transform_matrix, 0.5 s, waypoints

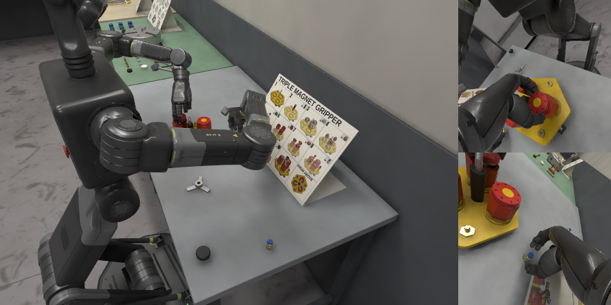R 502 72 863, 0 0 -100, 15 99 0, 37, tips 15 20 124, 24 72 125, 6 72 125, -10 40 66, -22 39 60. L 312 204 934, 0 1 -100, 52 86 1, 48, tips 15 -15 124, 24 -78 125, 6 -77 125, -10 -43 56, -22 -42 51. Base. Camera -58 -759 1597, 41 65 -65, 85 -53 0
right matrix: -0.989 0.148 -0.003 0.502 0.148 0.989 -0.002 0.072 0.003 -0.002 -1.000 0.863; gripper: 0.037; thumb: 0.015 0.020 0.124; index: 0.024 0.072 0.125; middle: 0.006 0.072 0.125; ring: -0.010 0.040 0.066; little: -0.022 0.039 0.060
left matrix: -0.857 0.515 -0.001 0.312 0.515 0.857 0.006 0.204 0.004 0.005 -1.000 0.934; gripper: 0.048; thumb: 0.015 -0.015 0.124; index: 0.024 -0.078 0.125; middle: 0.006 -0.077 0.125; ring: -0.010 -0.043 0.056; little: -0.022 -0.042 0.051
base: 0.000 0.000 0.000

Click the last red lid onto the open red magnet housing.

right matrix: -0.989 0.148 -0.002 0.501 0.148 0.989 -0.001 0.072 0.002 -0.002 -1.000 0.851; gripper: 0.034; thumb: 0.015 0.022 0.124; index: 0.023 0.071 0.125; middle: 0.006 0.071 0.126; little: -0.021 0.039 0.060
left matrix: -0.857 0.515 -0.001 0.313 0.515 0.857 0.006 0.204 0.004 0.005 -1.000 0.928; gripper: 0.033; thumb: 0.016 -0.037 0.120; index: 0.023 -0.066 0.124; middle: 0.006 -0.066 0.122
